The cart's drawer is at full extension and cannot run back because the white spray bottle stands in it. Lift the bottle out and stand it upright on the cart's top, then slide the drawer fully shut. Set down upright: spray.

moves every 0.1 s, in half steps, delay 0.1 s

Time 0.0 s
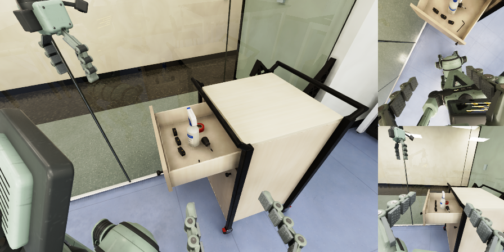C542 R512572287480507598597515519116e526652224 L424547361500600500588500452116e356526329

hold
R500494500 L500494500
R500482500e500482500 L500482500e500482500
R500466500e498466501 L500466500e500464500
R500454500e502454499 L500452500e501456502
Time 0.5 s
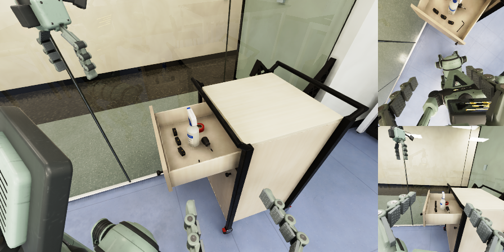C542 R512568287480507598597515519116e527650224 L425544361500600500588500452116e357525329

R500450500e503450498 L500450500e506458498
R500454500e503454498 L500456500e503458498
R500460500e500460500 L500460500e498460501
R500462500e498462501 L500462500e497460502
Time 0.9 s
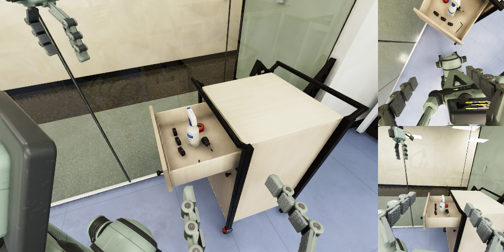C542 R512557287480507598597515519116e527638223 L424532360500600500588500452116e357513329

R500468500e495470504 L500468500e494460499
R500484500e495484504 L500484500e493472498
hold
hold
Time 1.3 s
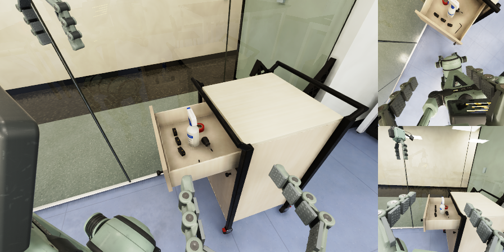C542 R512553287480507598597515519116e526634224 L424528360500600500588500452116e356507329

hold
hold
R501508522500500497460
R501518547498500494460
